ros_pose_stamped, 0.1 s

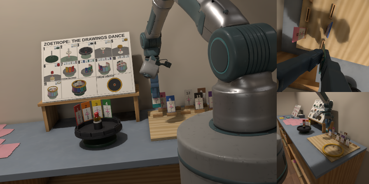R 682 199 858, 0 0 -100, -100 -1 0, 2. Base. Camera -696 223 1213, 97 4 -23, 1 -99 -11
pose: {position: {x: 0.6824, y: 0.1991, z: 0.8575}, orientation: {x: 0.709, y: -0.705, z: -0.001, w: 0.001}}
gripper: {position: 0.0017}
base: {forward: 0.0000, left: 0.0000, turn_left: 0.000}

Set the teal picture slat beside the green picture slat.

pose: {position: {x: 0.6829, y: 0.1993, z: 0.8996}, orientation: {x: 0.709, y: -0.705, z: -0.001, w: 0.002}}
gripper: {position: 0.0000}
base: {forward: 0.0001, left: 0.0001, turn_left: 0.000}
